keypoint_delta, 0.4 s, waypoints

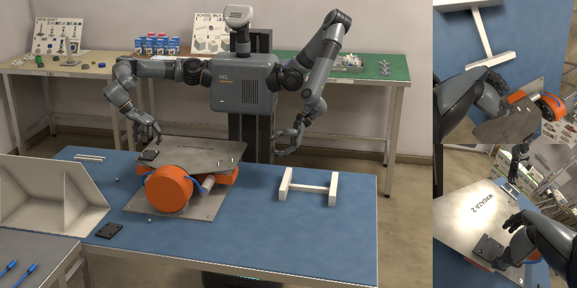R -291 804 1825, 1 100 1, 97 -1 -25, 75, tips 17 1 123, 28 92 125, 6 93 125, -13 40 67. L 197 817 1773, -96 14 -23, -19 -96 22, 34, tips 17 -22 124, 26 -72 125, 6 -72 124, -15 -72 121. Base. Camera 990, -1 41 91, 100 3 0

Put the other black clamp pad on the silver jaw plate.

R500501498495500502504500500t500500500i500500500m500500500r500500499 L500501499499495500500504498t500499499i500500500m500500500r500500500 B553500500
